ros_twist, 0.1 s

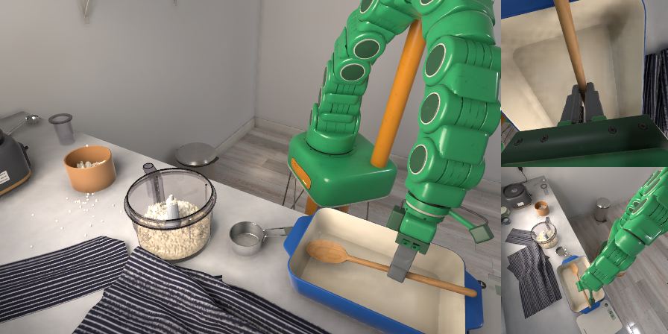R 255 602 60, 21 16 -96, 73 63 27, 11. Camera 657 900 555, -27 -78 -56, -95 30 5

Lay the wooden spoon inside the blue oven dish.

twist: {linear: {x: -0.004, y: 0.010, z: -0.006}, angular: {x: 0.00, y: 0.00, z: 0.00}}
gripper: {position: 0.000}
